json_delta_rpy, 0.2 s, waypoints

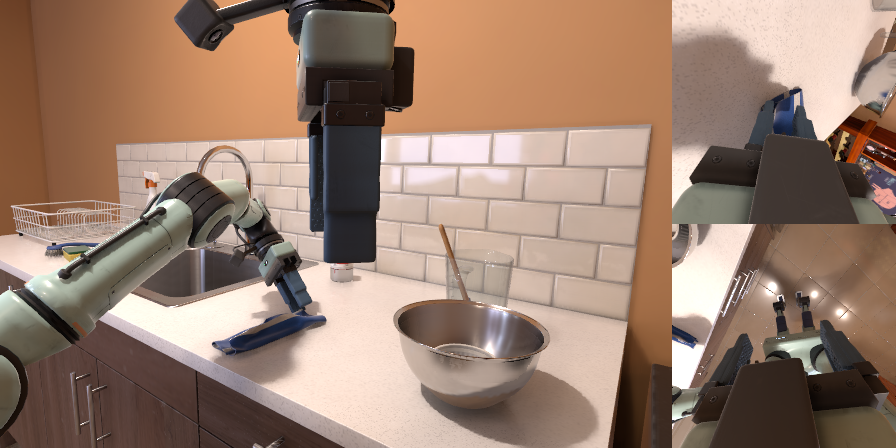R 296 24 273, 0 0 -100, 0 -100 0, 94. L 298 559 29, 44 -51 -74, 32 -68 66, 28. Camera 258 -250 317, 14 98 -15, 99 -14 1

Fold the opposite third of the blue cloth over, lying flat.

{"right": {"position": {"x": 0.1, "y": -0.1, "z": 0.1}}, "left": {"position": {"x": -6.8, "y": 7.7, "z": 15.7}, "rotation": {"roll": 3.8, "pitch": 3.2, "yaw": 0.6}}}
